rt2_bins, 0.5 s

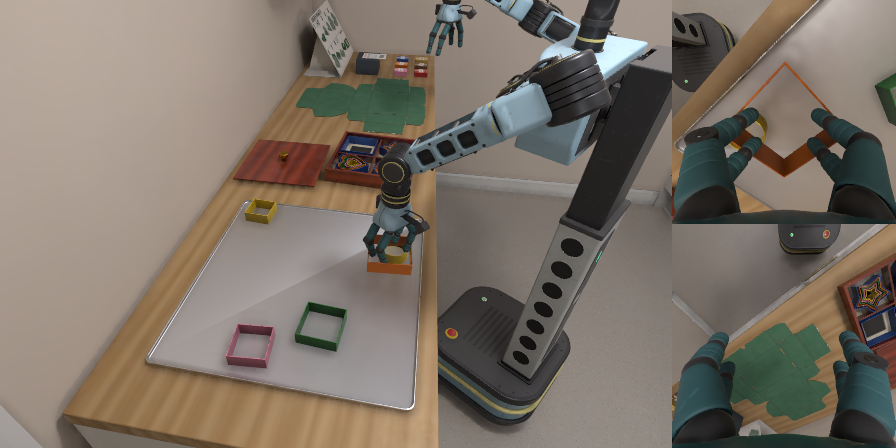R 540 -179 1161, 0 0 -100, 0 100 0, 112, tips 19 -66 131, 19 66 131, -19 66 131, -19 -66 131. L 156 550 945, 0 1 -100, 11 99 1, 54, tips 18 36 131, 19 -34 131, -19 -33 131, -19 35 131. Base. Camera -263 1132 1589, 56 -55 -63, -70 -71 0

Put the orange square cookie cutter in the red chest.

0 128 128 128 128 128 128 0 128 128 128 128 128 128 128 128 128 128 128 128 182 81 129 127 127 122 0 129 129 128 128 128 128 128 128 128 128 128 128 128 128 128
